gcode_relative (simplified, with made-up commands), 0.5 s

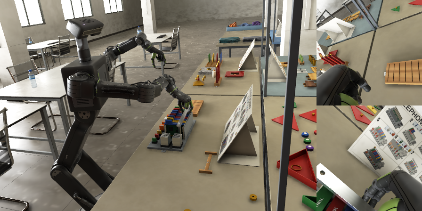R 540 80 126, 1 -5 -100, 97 -25 2, 17, tips 15 30 124, 24 62 125, 7 61 126, -10 43 56, -22 42 51. L 379 449 336, 0 -1 -100, -94 -34 0, 35, tips 15 -12 124, 15 -81 126, 6 -43 74, -10 -41 66, -22 -39 59. Base. Camera 532 -1401 756, -10 93 -36, 99 6 -10

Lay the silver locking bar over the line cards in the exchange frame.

T1 G91 G1 X0.0 Y-0.1 Z-5.5 A-0.9 B0.1 C-0.1 S1.7
T1 M100 (thumb) 0.7 5.1 -2.1
T1 M100 (index) -0.8 -1.4 -1.0
T1 M100 (middle) -0.3 -2.2 -1.9
T2 G91 G1 X-0.3 Y0.0 Z0.1 A0.0 B0.0 C0.0 S34.8
